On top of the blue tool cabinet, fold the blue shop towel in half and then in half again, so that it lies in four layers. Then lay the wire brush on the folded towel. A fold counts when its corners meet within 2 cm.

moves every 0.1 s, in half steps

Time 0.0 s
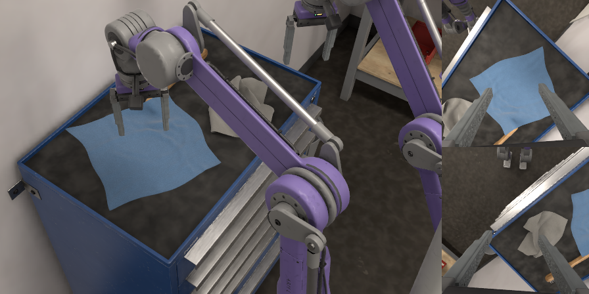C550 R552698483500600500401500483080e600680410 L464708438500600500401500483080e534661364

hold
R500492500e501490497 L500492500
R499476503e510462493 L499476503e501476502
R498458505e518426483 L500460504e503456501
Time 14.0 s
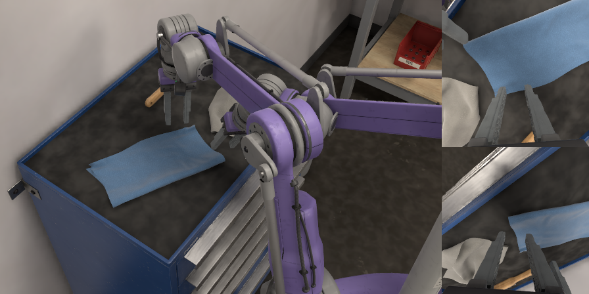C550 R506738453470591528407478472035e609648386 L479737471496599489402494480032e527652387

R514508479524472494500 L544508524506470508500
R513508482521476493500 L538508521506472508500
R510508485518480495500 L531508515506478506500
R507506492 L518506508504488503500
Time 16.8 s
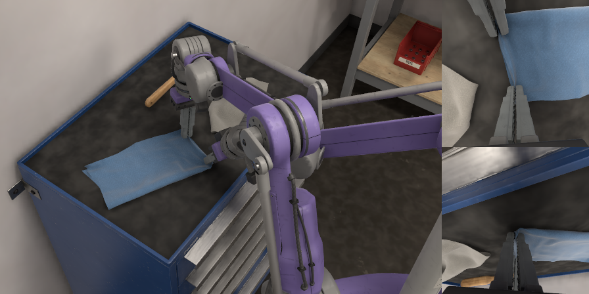C550 R498751453465585540415489448004e600652389 L483752473494599491411490456002e526654391

R471462484495498503495 L471460484511500487500
R466454479494498506500 L464452479513500486500
R461454478492496506500 L458452477515500485500
R461460478492496506500 L459460479512498484500
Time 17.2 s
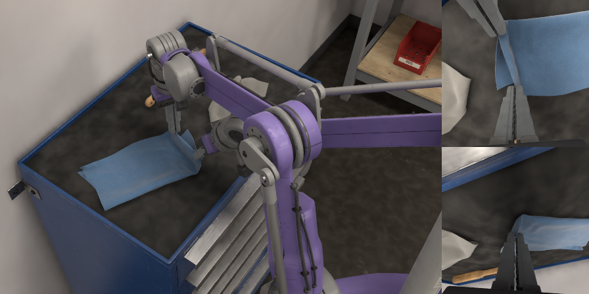C550 R490742449461585535417484447002e601651388 L476742469504600500410503456002e525652384

R475478486496498505500 L475476486509498491500
R491494496 L491492496503500496500
hold
hold
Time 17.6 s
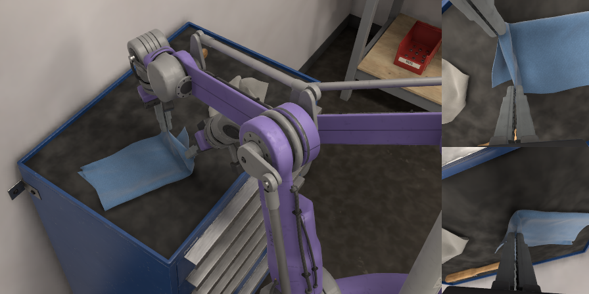C550 R487739447459585533418481446002e601651387 L472739468508600503411509456002e524652383

hold
R500500500
hold
R503502501 L503502501
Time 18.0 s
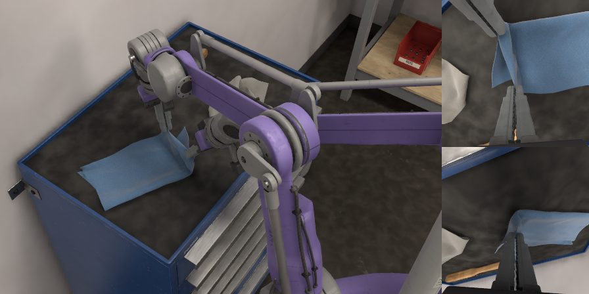C550 R487739448459585533418481446002e601651387 L472739468508600503411509456002e524652383

R515514508502500499500 L512510505496500505500
R529526516504502495500 L526518511492500511500
R536534521506504494500 L535522515490500515500
R539534522506502494500 L535524515487500514500
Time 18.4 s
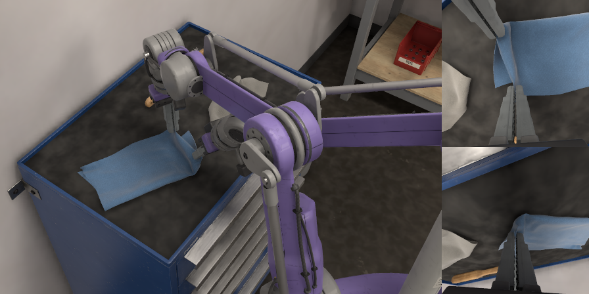C550 R492744450462585536416485447002e601651388 L477743470501600498411500455002e526652384

R538534521506502494500 L533524514487500514500
R535532520506502494500 L532522513489500513500
R523520513504502495500 L520512508
R509508504 L508504502
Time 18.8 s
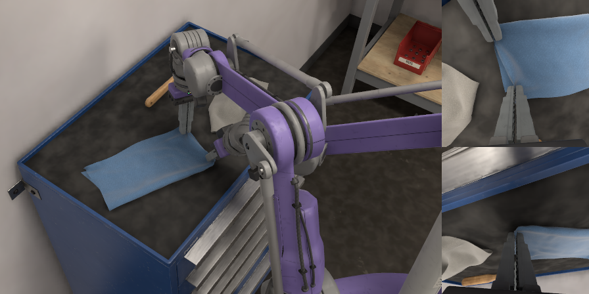C550 R499750454465585540415490448002e602651388 L483747472493599490411489456002e527653388

L500500500500500500500
hold
hold
L504512498
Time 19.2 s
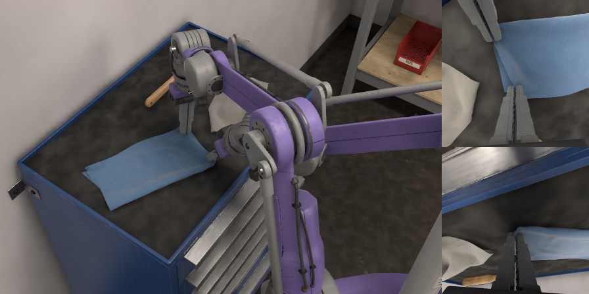C550 R499750454466585540415490448002e602651389 L483747472493599490411489456002e527653388

L504522495500500500514
L504520495500500500506
L505514497500500500517
L505508502
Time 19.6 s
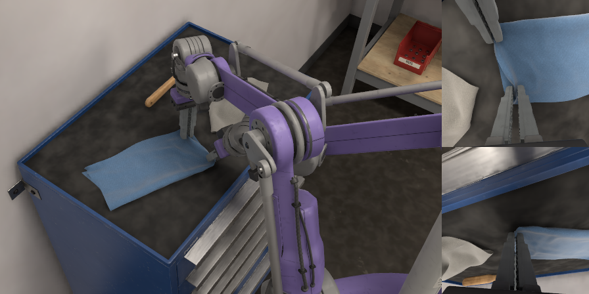C550 R499750454466585540415490448002e602651389 L484751471493599491411489456007e527653389

L505502502500500500527
L506498503
L508496502
L506498503
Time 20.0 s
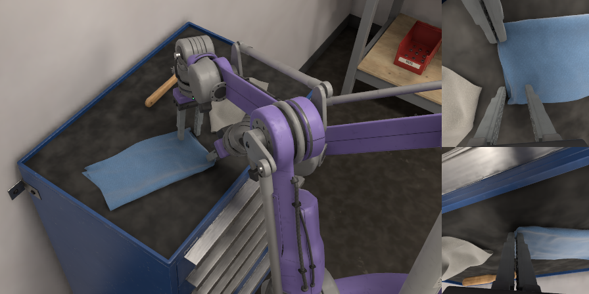C550 R499750454466585540415490448002e602651389 L486751472493599491411489456034e527653389

hold
hold
hold
L499504498
L499508498
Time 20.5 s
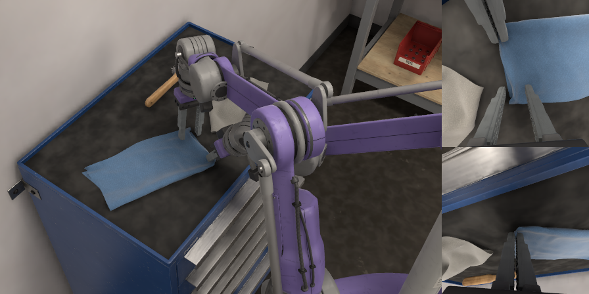C550 R499750454466585540415490448002e602651389 L486751472493599491411489456034e527653389

L500512500
L500510500
L500506500
hold
hold
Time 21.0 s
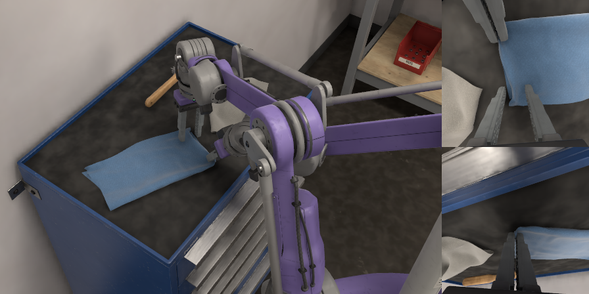C550 R499750454465585540415490448002e602651389 L486752472493599491411490456033e527653389

L497506499498500501492
L494508497498500501485
L491508496
L483508493498500501490
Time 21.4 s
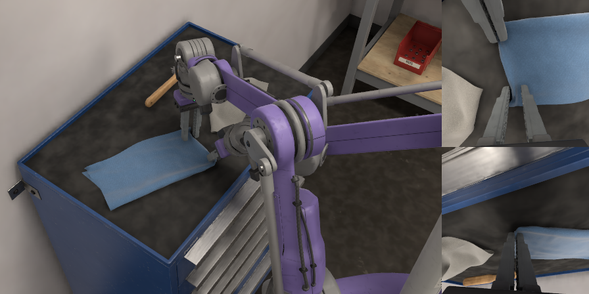C550 R500750454465585540415490448002e602651389 L486752472494599491411490456014e527653389

L482506492498500501490
L482506492499500503493
L487506493
L491506496498500501495
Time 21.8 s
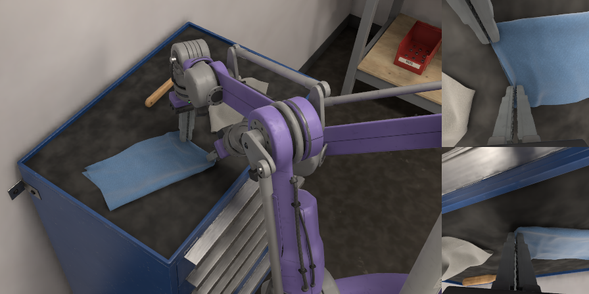C550 R499750454465585540415490448002e602651389 L483752470493599491411490456003e527653389

L492506498
L493508499
hold
R497498499 L493504499
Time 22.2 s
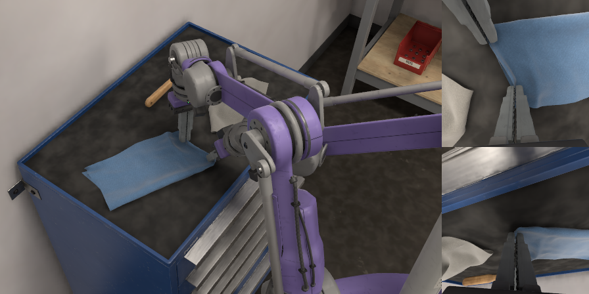C550 R499750454465585540415490448002e601651389 L483752470493599490411490456002e526654389

R487488493498500501500 L486492494504500498500
R476474485495498503500 L478476489507500492500
R467464477494498506500 L471460484510500488500
R461460473494498506500 L466452479513500486500
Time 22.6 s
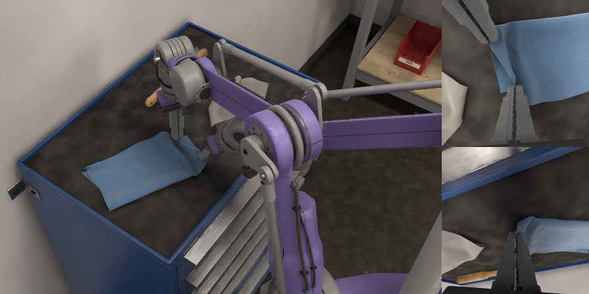C550 R494744451463585537416486447002e602651388 L478746468500600495410498456002e526652386

R455462472492496506500 L463454477515500485500
R455466472492496506500 L464462479513498486500
R472478481 L477478487509498491500
L491492496
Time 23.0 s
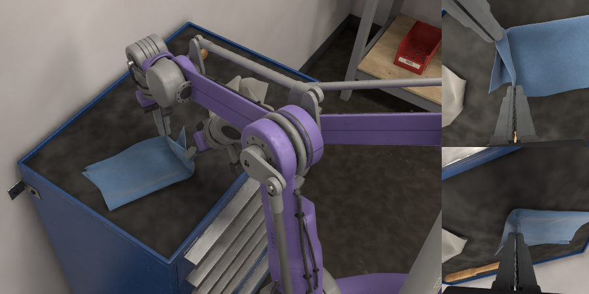C550 R486738446460585533418482447002e601651387 L471740464508600503411509455002e525651381

hold
hold
hold
hold
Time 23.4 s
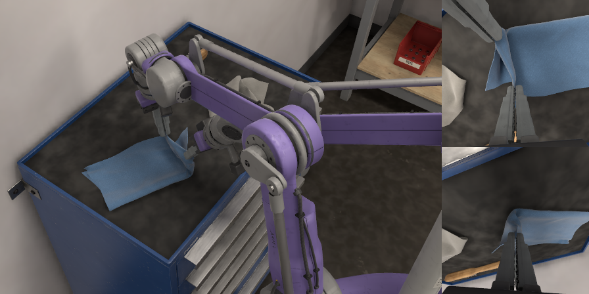C550 R486738446459585533418481446002e601651387 L471739464508600503411509455002e525651381

hold
hold
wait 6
R500500500497498511500 L509504504498502501500
R500500500496496522500 L518510508497502504500
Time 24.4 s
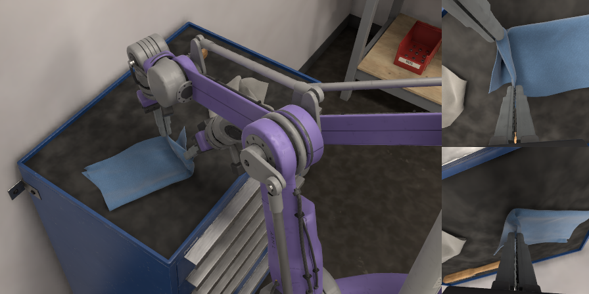C550 R486738446457584532418479446002e602651387 L472740464508600503411508456002e525651381

R501500502495496525500 L524512510496502505500
R503498501496496522500 L523510508496502505514
R500500500499496514500 L512506505497502504509
R499500498499498507500 L504502503500500500520
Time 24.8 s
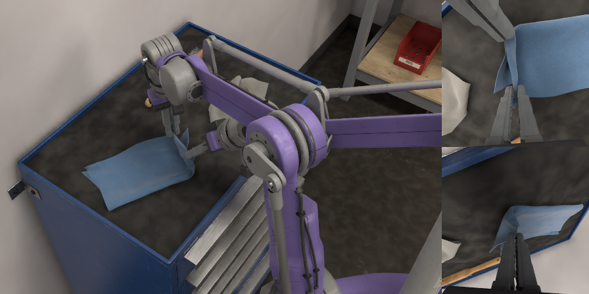C550 R487738446443577529425465444002e606649386 L476742466504600500410504457015e526651382

L500500500
L497500499500500500500
hold
hold
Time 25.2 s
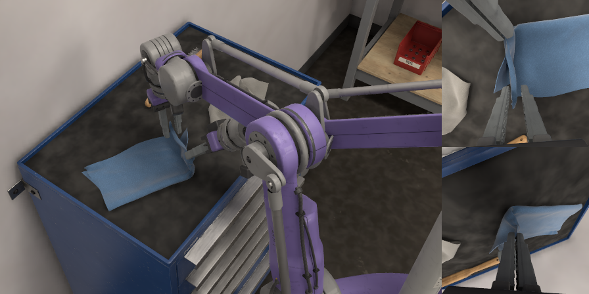C550 R487738446443577529425465444002e606649386 L476742466505600500410504457022e526651382

hold
L501496502500502500508
L505482502499504503500
L512468505496506505514
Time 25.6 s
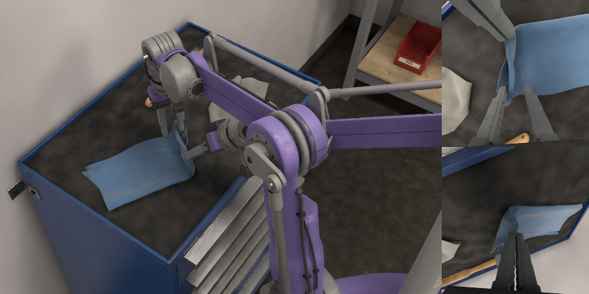C550 R486738446443577529425465444002e606649386 L477739466503600499409503459037e526650381

R500500500 L524470510497510506500
L533480514497514506500
L524490510
hold
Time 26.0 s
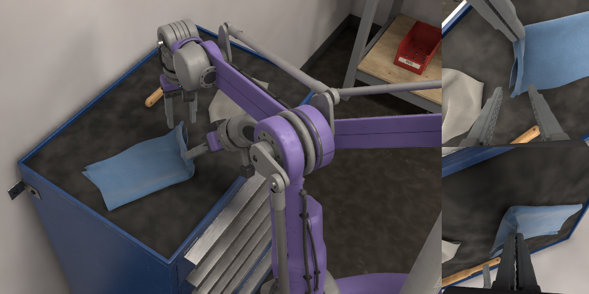C550 R487738446443577528425465444002e606649386 L482735469500600497406499465044e529650381

L500500500
hold
hold
hold
